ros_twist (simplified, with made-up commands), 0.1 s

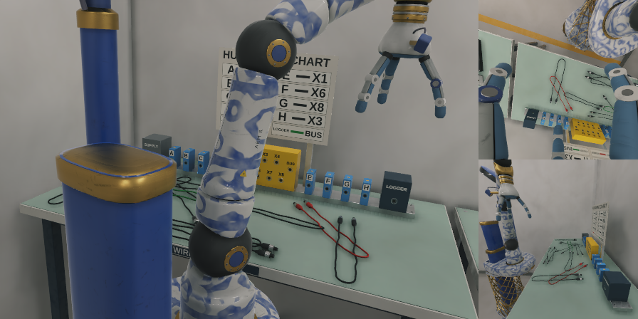R 349 -187 427, 0 0 -100, 0 100 0, 142, tips 0 -82 147, 71 41 147, -71 41 147. Base. Camera -454 -358 545, 80 51 -31, 55 -83 6

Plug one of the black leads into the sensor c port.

twist: {linear: {x: 0.000, y: 0.000, z: 0.000}, angular: {x: 0.00, y: 0.00, z: 0.00}}
gripper: {position: 0.142}
thumb: {thumb_x: 0.000, thumb_y: 0.000, thumb_z: 0.000}
index: {index_x: 0.000, index_y: 0.000, index_z: 0.000}
middle: {middle_x: 0.000, middle_y: 0.000, middle_z: 0.000}
cmd_vel: {linear: {x: 0.011, y: 0.027}, angular: {z: 0.00}}
